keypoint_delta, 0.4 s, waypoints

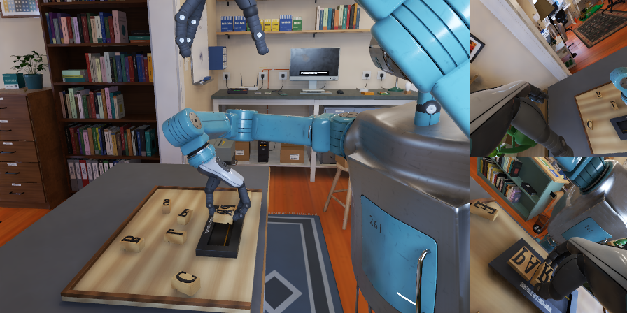R -29 365 742, -10 99 0, 99 10 -9, 40, tips 16 19 124, 22 73 125, 4 73 125. L -15 -3 536, 0 100 0, 96 0 28, 96, tips 15 12 123, 21 -106 124, 4 -106 125. Base. Camera 1280, 0 29 96, 100 1 0

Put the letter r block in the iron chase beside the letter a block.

R496508506527505496498497499t501518496i499488497m500493498 L500500500 B500500500
